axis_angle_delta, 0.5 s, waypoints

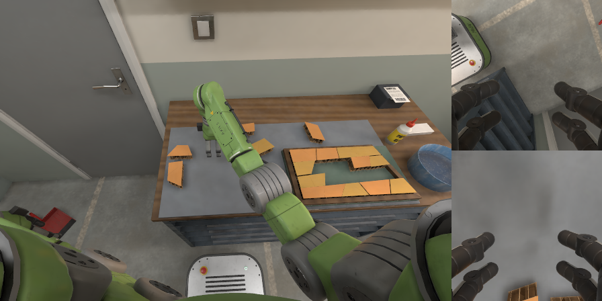R 552 25 82, -1 -1 -100, -100 1 1, 65, tips 18 -41 147, 18 40 147, -18 40 146, -18 -40 146. L 229 526 118, 0 0 -100, 48 87 0, 56, tips 18 36 146, 18 -36 146, -18 -36 147, -18 37 147. Base. Head -3 56. Camera 104 -1 716, 56 -3 -83, -5 -100 0

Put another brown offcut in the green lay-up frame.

right position: 1.3 14.0 -0.5; rotation: 0.62 -0.38 -0.69 1.2; gripper: 6.5; thumb: 0.0 0.0 0.0; index: 0.0 0.0 0.0; middle: 0.0 0.0 0.0; ring: 0.0 0.0 0.0
left position: 0.0 0.0 0.0; gripper: 5.6; thumb: 0.0 -0.1 0.0; index: 0.0 -0.1 0.0; middle: 0.0 0.0 0.0; ring: 0.0 0.0 0.0
base: 0.0 0.0 0.0
